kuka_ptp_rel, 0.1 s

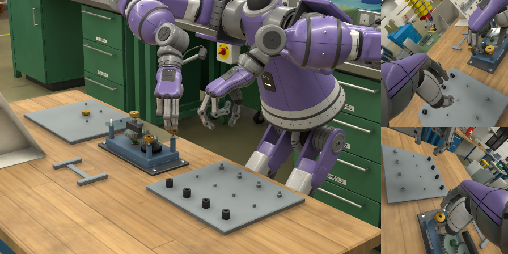R joints 134 20 -107 110 68 -49 57, 473 88 111, 1 0 -100, 70 71 1, 40, tips 15 19 124, 23 74 126, 6 74 125, -10 40 65. L joints 149 80 -114 122 87 -57 19, 472 271 163, 0 0 -100, -91 42 0, 37, tips 16 -21 124, 24 -73 125, 6 -72 125, -10 -40 66. Torso joints 405. Base. Camera 1408 1311 662, -59 -73 -34, -78 63 1

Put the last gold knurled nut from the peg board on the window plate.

R: PTP_REL {A1 1.30, A2 2.47, A3 -0.52, A4 1.56, A5 1.18, A6 0.57, A7 -1.33}
L: PTP_REL {A1 0.16, A2 0.00, A3 0.12, A4 0.05, A5 0.08, A6 -0.17, A7 0.05}
SET_torso({t1 -0.9})
